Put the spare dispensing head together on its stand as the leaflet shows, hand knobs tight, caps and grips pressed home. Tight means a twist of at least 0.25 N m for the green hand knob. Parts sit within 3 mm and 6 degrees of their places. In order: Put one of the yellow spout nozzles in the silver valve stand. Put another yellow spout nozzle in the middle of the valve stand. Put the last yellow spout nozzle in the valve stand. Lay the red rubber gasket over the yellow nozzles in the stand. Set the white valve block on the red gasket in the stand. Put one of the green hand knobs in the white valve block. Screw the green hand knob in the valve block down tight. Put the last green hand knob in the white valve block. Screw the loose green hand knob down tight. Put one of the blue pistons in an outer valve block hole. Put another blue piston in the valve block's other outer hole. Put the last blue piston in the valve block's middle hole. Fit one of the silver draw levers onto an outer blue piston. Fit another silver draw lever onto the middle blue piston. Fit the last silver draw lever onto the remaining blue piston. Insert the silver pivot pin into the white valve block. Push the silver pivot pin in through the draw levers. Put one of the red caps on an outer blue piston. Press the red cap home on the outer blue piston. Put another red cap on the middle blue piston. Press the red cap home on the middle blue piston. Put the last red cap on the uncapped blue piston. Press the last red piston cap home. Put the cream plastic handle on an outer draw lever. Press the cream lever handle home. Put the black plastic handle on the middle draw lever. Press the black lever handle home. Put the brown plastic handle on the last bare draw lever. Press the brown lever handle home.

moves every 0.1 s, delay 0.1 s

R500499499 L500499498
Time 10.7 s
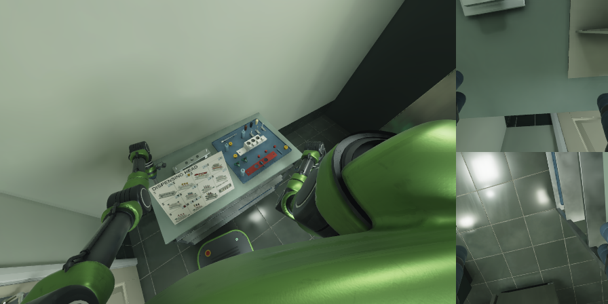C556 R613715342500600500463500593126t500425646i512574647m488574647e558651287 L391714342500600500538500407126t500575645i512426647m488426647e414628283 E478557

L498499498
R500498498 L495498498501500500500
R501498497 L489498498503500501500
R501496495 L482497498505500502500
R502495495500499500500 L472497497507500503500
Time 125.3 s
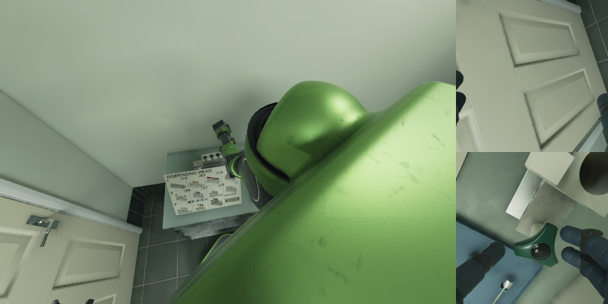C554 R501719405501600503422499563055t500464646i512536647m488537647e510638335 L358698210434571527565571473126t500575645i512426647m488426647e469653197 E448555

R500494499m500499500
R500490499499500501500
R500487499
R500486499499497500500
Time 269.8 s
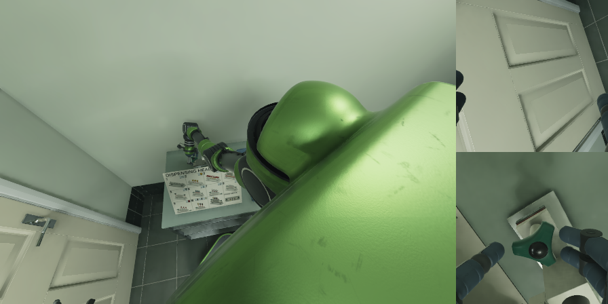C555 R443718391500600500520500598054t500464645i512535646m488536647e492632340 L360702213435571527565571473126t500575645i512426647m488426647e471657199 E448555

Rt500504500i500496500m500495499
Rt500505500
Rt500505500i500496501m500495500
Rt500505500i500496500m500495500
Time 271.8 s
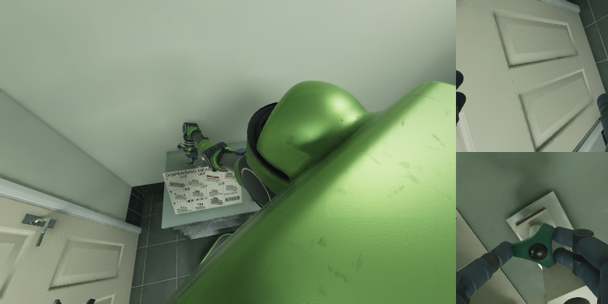C555 R443718391500600500521500598037t500474645i512527646m488528646e492632340 L360702213435571527565571473126t500575645i512426647m488426647e471656199 E448555

R500500500500516500500
R500500500500521500500
R499500500500524500500
R499499500500525500500
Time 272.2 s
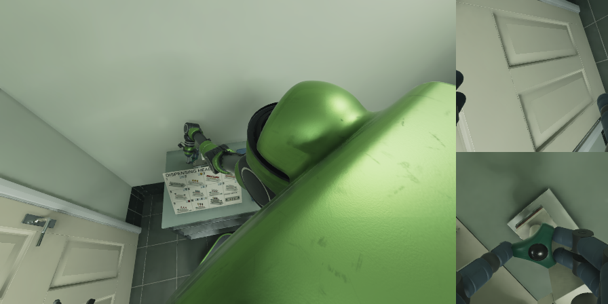C555 R443718391500600500540500592037t500474645i512527646m488528646e494635338 L360703213435571527565571473126t500575645i512426647m488426647e471657199 E448555

R499500500500525500500
R499500500500525500500
R499500500500525500500
R499499500500526501500
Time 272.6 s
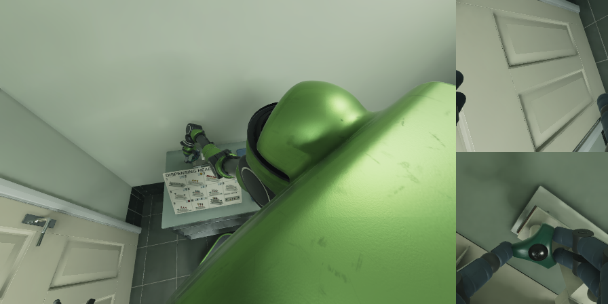C555 R443718392500600500564500577037t500474645i512527646m488528646e497639334 L360702213435571527565571473126t500575645i512426647m488426647e471657199 E448555

R500499499500526501500
R500499499501525501500
R500499499500525500500
R500499500500525500500
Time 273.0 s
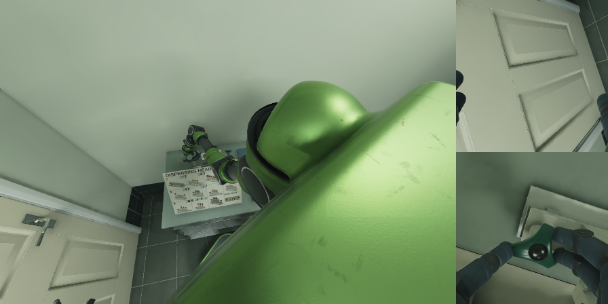C555 R442718392500600500583500555037t500474645i512527646m488528646e501643329 L360702213435571527565571473126t500575645i512426647m488426647e471657199 E448555

R500499500500525500500
R500499500501525500500
R500499500501525500500
R501499500500525500500
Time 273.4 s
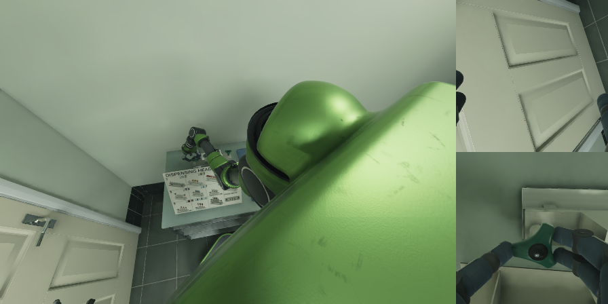C555 R442718392500600500596500529037t500474645i512527646m488528646e503646325 L360702213435571527565571473126t500575645i512426647m488426647e471657199 E448555

R501499500500525501500
R501499500500525500500
R500499500501525500500
R500499500501525500500
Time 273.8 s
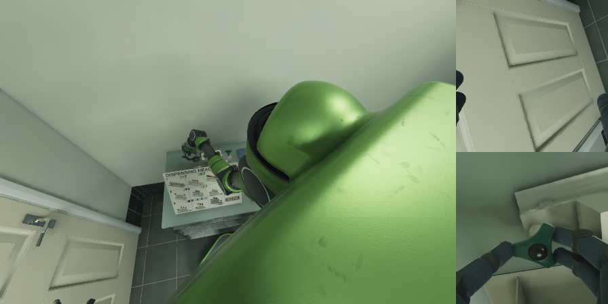C555 R442718392500600500600500501037t500474645i512527646m488528646e506648321 L360703213435571527565571473126t500575645i512426647m488426647e471657199 E448555

R501499500501525500500
R501499500500525500500
R501499499500525500500
R501499499500526500500
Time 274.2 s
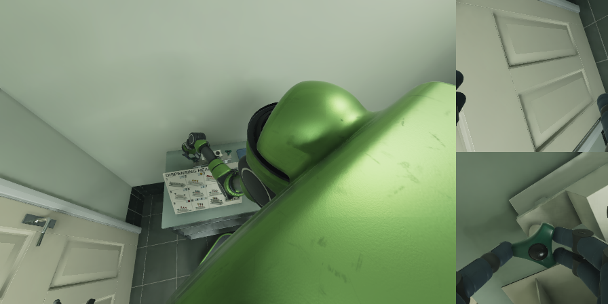C555 R442718393500600500596500473037t500474645i512527646m488528646e507650317 L360703213435571527565571473126t500575645i512426647m488426647e471657199 E448555

R501499499501526500500
R500499499501525500500
R501499499501525500500
R501500499500522500500
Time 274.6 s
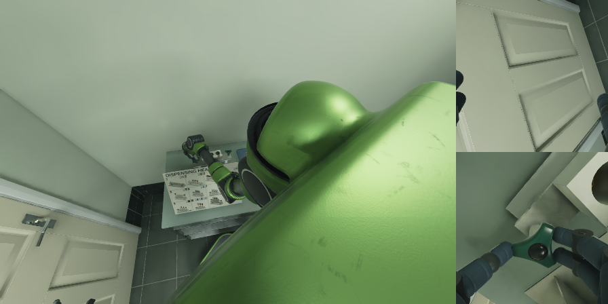C555 R442718393500600500585500447037t500474645i512527646m488528646e507651314 L360702213435571527565571473126t500575645i512426647m488426647e471657199 E448555

R501500499500517500500
R500500498500511500500
hold
hold
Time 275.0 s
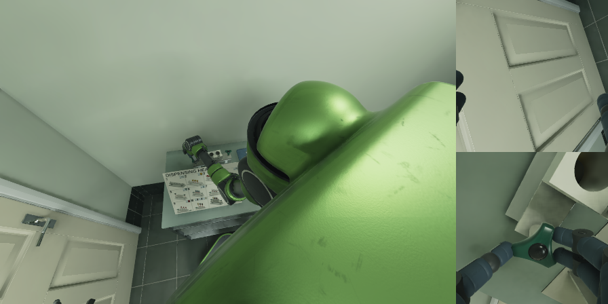C555 R442718393500600500575500434037t500474645i512527646m488528646e507651313 L360702213435571527565571473126t500575645i512426647m488426647e471657199 E448555

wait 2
Rt500511497i500491498m500490498
Rt500504499i500497499m500497499
Rt500499500i500501500m500501500
Rt500498500i500502500m500502500
Rt500497500i500503500m500503500
R501500498500500500500t500496500i500504500m500504500
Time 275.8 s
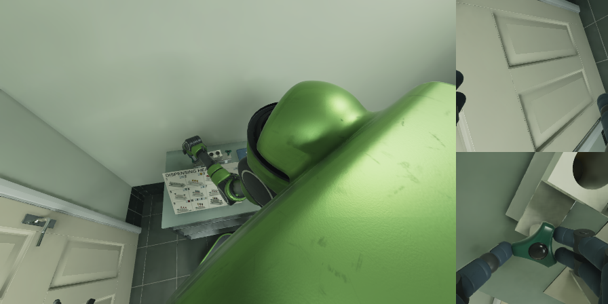C555 R442718393500600500575500434041t500472645i512529646m488531647e507651313 L360702213435571527565571473126t500575645i512426647m488426647e471657199 E448555

Rt500492500i500506500m500507500
Rm500504500
Rm500502500
R501499500
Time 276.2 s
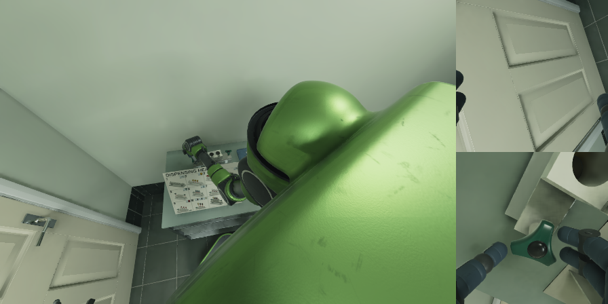C555 R442718393500600500575500434053t500465645i512534646m488536647e507652313 L360703213435571527565571473126t500575645i512426647m488426647e471657199 E448555

R501498500
R501494500
R502490499
R502487499
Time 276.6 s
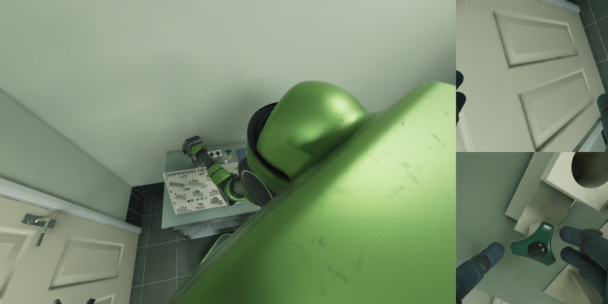C555 R442717393500600500575500434054t500464645i512535646m488536647e507652313 L360703213435571527565571473126t500575645i512426647m488426647e471657199 E448555

R502487499500499500500
R501488499500494500500
R500490499500487500500
R500493499500481500500
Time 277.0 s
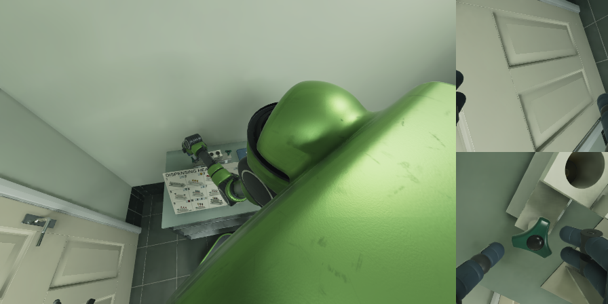C555 R443713393500600500578500438054t500464645i512535646m488536647e508652313 L360703213435571527565571473126t500575645i512426647m488426647e471657199 E448555

R500495499500478500500
R500498499500477500500
R499499499500476500500
R500500498500476500500
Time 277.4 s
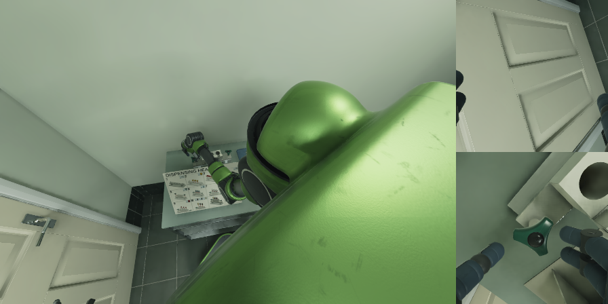C555 R442713393500600500592500460054t500464645i512535646m488536647e508651315 L360703213435571527565571473126t500575645i512426647m488426647e471657199 E448555

R500499498500476500500
R500499498500476501500
R500500498499476501500
R500499498499476500500
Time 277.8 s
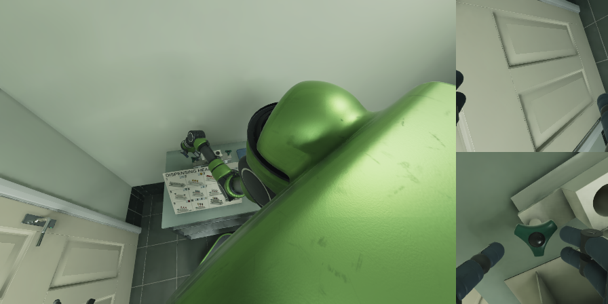C555 R442713392500600501599500486054t500464645i512535646m488536647e507650317 L360703213435571527565571473126t500575645i512426647m488426647e471657199 E448555

R501499498500476500500
R501498498500476500500
R501499498500476500500
R500498498500476500500
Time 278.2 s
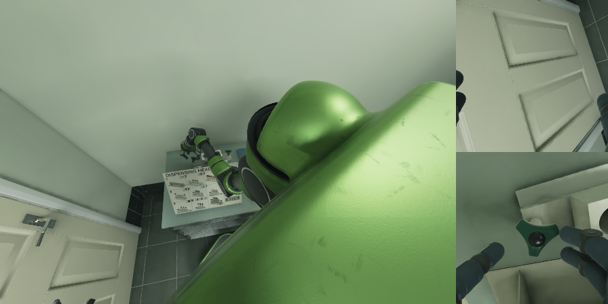C555 R442713392500600501599500513054t500464645i512535646m488536647e505648321 L360703213435571527565571473126t500575645i512426647m488426647e471657199 E448555

R500499498500475500500
R501499498499475500500
R501499499499476500500
R502499499499476500500
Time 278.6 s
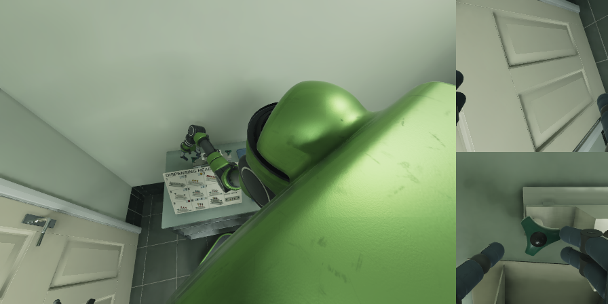C555 R442713392500600500592500540054t500464645i512535646m488536647e503646325 L360703213435571527565571473126t500575645i512426647m488426647e471657199 E448555

R501498499500476500500
R502499498500476500500
R502499498500476500500
R502499498500476500500
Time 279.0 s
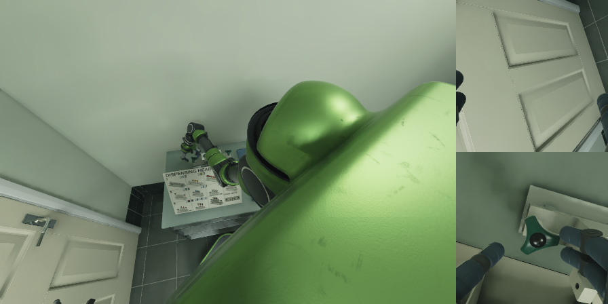C555 R443713391500600500577500563054t500464645i512535646m488536647e501643329 L360702213435571527565571473126t500575645i512426647m488426647e471657199 E448555

R501499499500476500500
R501499498500476500500
R501499498499476500500
R502499498499476500500
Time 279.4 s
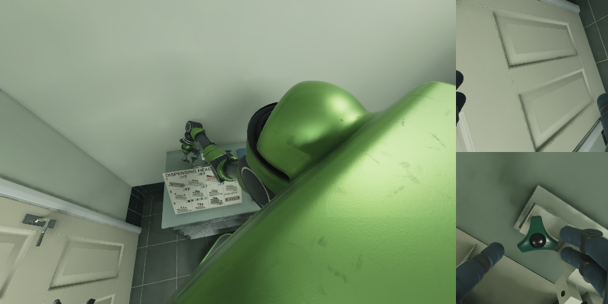C555 R443713391500600500557500582054t500464645i512535646m488536647e498640333 L360703213435571527565571473126t500575645i512426647m488426647e471657199 E448555

R503499499500476500500
R503500499500476500500
R502501499500477500500
R501504499500480499500
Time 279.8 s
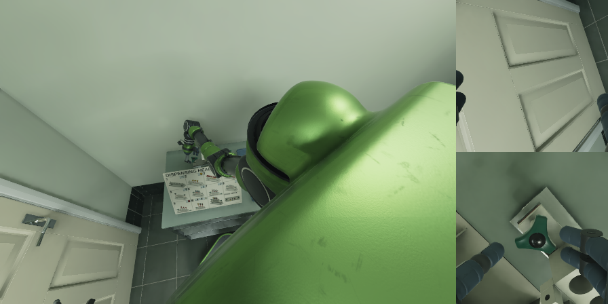C555 R443713391499600500533500594054t500464645i512535646m488536647e495636337 L360702213435571527565571473126t500575645i512426647m488426647e471657199 E448555

R501506499500485500500
R501508499500491500500
R501509500500496500500
R501509499
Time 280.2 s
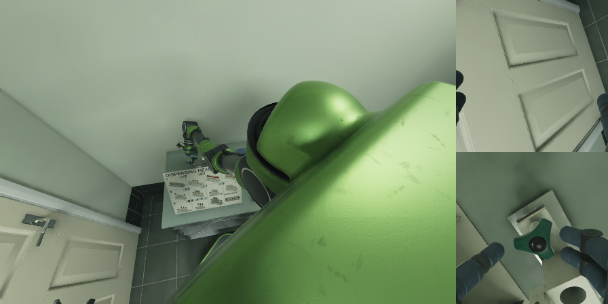C555 R443716391499600500520500598054t500464645i512535646m488536647e493633339 L360703213435571527565571473126t500575645i512426647m488426647e471657199 E448555

R501509499
hold
hold
hold
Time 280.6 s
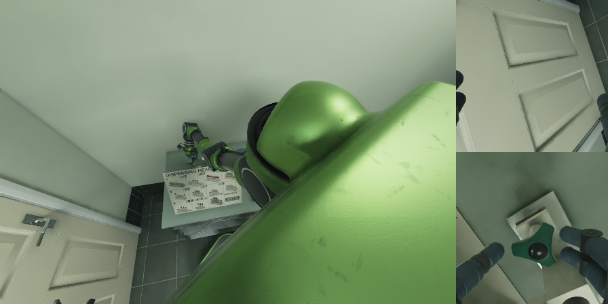C555 R443718391500600500520500598054t500464645i512535646m488536647e492632341 L360702213435571527565571473126t500575645i512426647m488426647e471657199 E448555

Rt500504500i500496500m500496500
Rm500495500
Rt500505500i500495500m500495500
Rt500504500i500496500m500495500
Rt500504500i500495500m500495500
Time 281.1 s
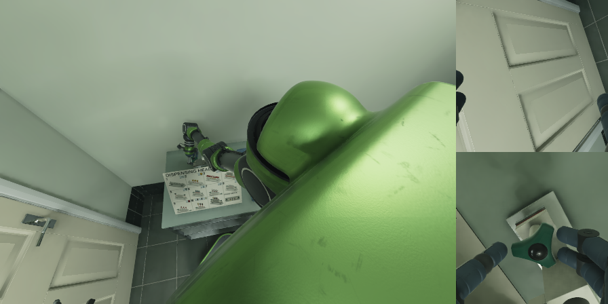C555 R443718391500600500520500598046t500468645i512531646m488531647e492632341 L360702213435571527565571473126t500575645i512426647m488426647e471657199 E448555

Rt500504500m500495500
Rt500504500i500496500m500499500
Rt500504500i500501500m500501500
R501499498t500503499i500498499m500497499
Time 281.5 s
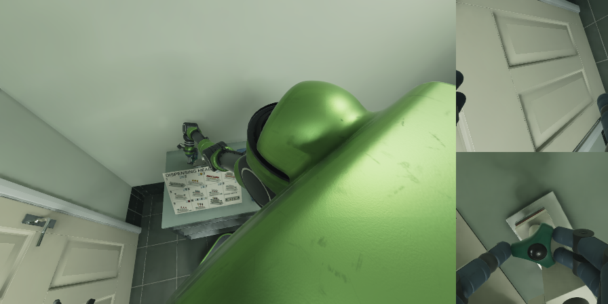C555 R443718391500600500520500598040t500472645i512528646m488529647e492632341 L360702213435571527565571473126t500575645i512426647m488426647e471657199 E448555

Rt500508498i500493499m500491498
Rt500513496i500488497m500486497
Rt500513496i500488497m500486497
Rt500514496i500488497m500486497
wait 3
R501499498500503500500
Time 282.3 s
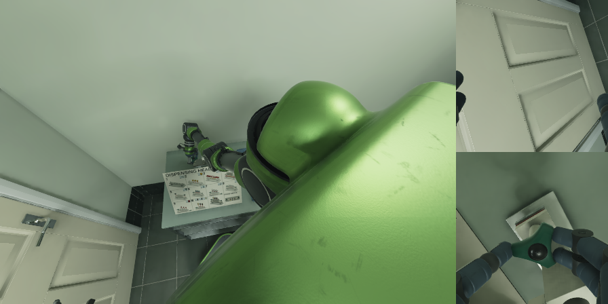C555 R443718391500600500520500598037t500473645i512527646m488528647e492632340 L360702213435571527565571473126t500575645i512426647m488426647e471657199 E448555

R500499498500506500500
R500499498500513500500
R500500498500519500500
R500500498500523500500
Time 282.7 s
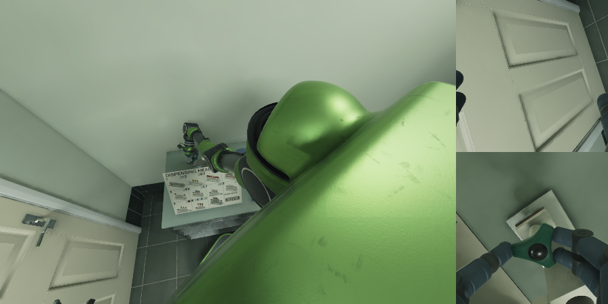C555 R443718391500600500531500595037t500473645i512527646m488528647e493634339 L360702213435571527565571473126t500575645i512426647m488426647e471656199 E448555

R500500498500525500500
R500499498500525500500
R500499498500525501500
R500499499500525501500
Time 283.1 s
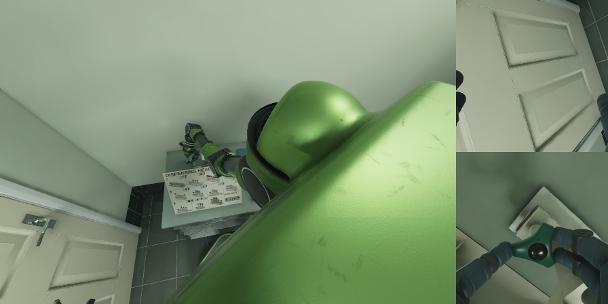C555 R443718391500600500556500583037t500474645i512527646m488528647e497638335 L360703213435571527565571473126t500575645i512426647m488426647e471657199 E448555

R500499499500526501500
R500500499500526500500
R500500499500526500500
R501500499500525500500
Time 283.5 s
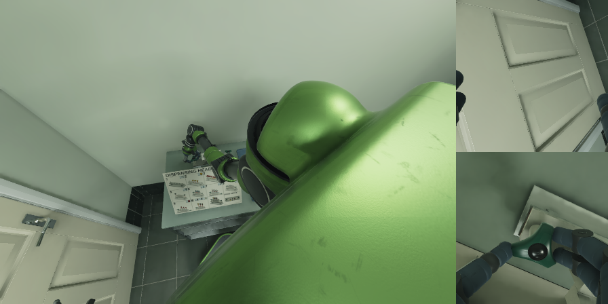C555 R443718391500600500577500564037t500474645i512527646m488528647e500642331 L360702213435571527565571473126t500575645i512426647m488426647e471656199 E448555

R501500499500525500500
R501500499500526500500
R500500499500526500500
R501499499500526501500
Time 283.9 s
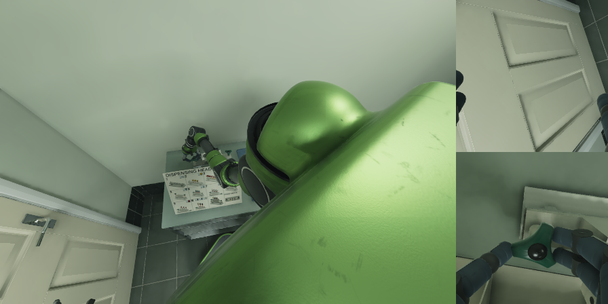C555 R443718392500600500592500540037t500473645i512527646m488528647e503645326 L360703213435571527565571473126t500575645i512426647m488426647e471657199 E448555

R501499499500525501500
R501500499500525500500
R500500499500526500500
R500500499501526500500
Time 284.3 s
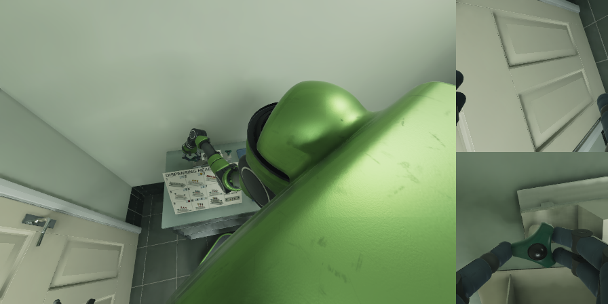C555 R442718392500600500599500512037t500473645i512526646m488528647e505648322 L360702213435571527565571473126t500575645i512426647m488426647e471657199 E448555

R500499499501526500500
R500499499501525500500
R500499499500525500500
R501500499500525500500
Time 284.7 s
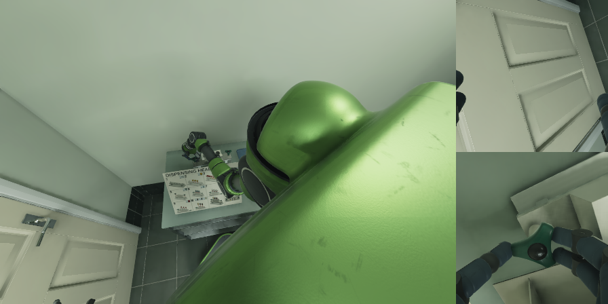C555 R442718393500600500599500484037t500473645i512526646m488528647e506650318 L360702213435571527565571473126t500575645i512426647m488426647e471657199 E448555

R501500499500526500500
R501500499500526500500
R500500499501526500500
R500499499501525500500
